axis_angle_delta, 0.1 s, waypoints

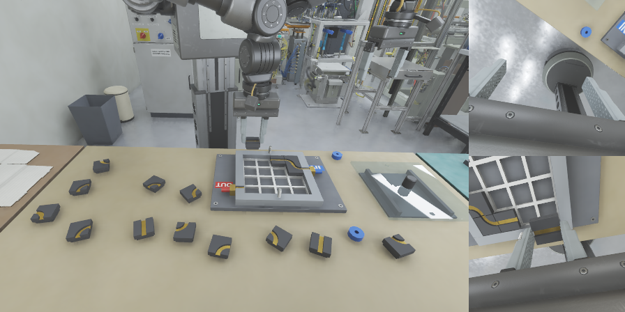R 471 -47 950, 0 0 -100, -31 -95 0, 38. L 461 340 1091, 0 0 -100, 0 -100 0, 110. Base. Camera 961 -277 1265, -77 28 -57, 33 94 2

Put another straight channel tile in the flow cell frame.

right position: 1.0 2.0 -0.5; rotation: 0.01 -0.11 0.99 3.3; gripper: 2.7
left position: -0.1 -0.1 0.1
base: 0.0 0.0 0.0
